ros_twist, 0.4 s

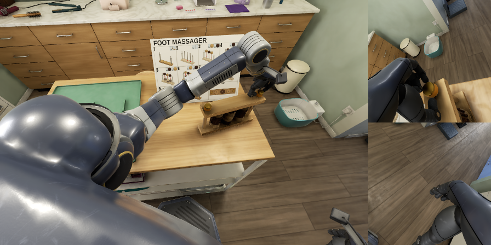R 276 -329 888, -17 12 -98, 80 -56 -21, 96, tips 15 -12 123, 21 106 124, 4 106 125, -13 107 122, -28 104 102. L 617 28 1019, 0 0 -100, -86 50 0, 20, tips 17 -23 106, 17 -71 108, 7 -43 74, -10 -40 66, -21 -39 59. Base. Head 33 56. Camera 93 39 1446, 47 31 -83, 55 -83 0

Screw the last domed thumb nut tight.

right_twist: {linear: {x: 0.000, y: 0.000, z: 0.000}, angular: {x: 0.00, y: 0.00, z: 0.00}}
right_gripper: {position: 0.096}
right_thumb: {thumb_x: 0.000, thumb_y: 0.000, thumb_z: 0.000}
right_index: {index_x: 0.000, index_y: 0.000, index_z: 0.000}
right_middle: {middle_x: 0.000, middle_y: 0.000, middle_z: 0.000}
right_ring: {ring_x: 0.000, ring_y: 0.000, ring_z: 0.000}
right_little: {little_x: 0.000, little_y: 0.000, little_z: 0.000}
left_twist: {linear: {x: -0.003, y: -0.001, z: 0.000}, angular: {x: 0.01, y: -0.01, z: 1.90}}
left_gripper: {position: 0.020}
left_thumb: {thumb_x: 0.000, thumb_y: 0.000, thumb_z: 0.000}
left_index: {index_x: 0.000, index_y: 0.000, index_z: 0.000}
left_middle: {middle_x: 0.000, middle_y: 0.000, middle_z: 0.000}
left_ring: {ring_x: 0.000, ring_y: 0.000, ring_z: 0.000}
left_little: {little_x: 0.000, little_y: 0.000, little_z: 0.000}
cmd_vel: {linear: {x: 0.000, y: 0.000}, angular: {z: 0.000}}
head: {pan: 0.00, tilt: 0.00}
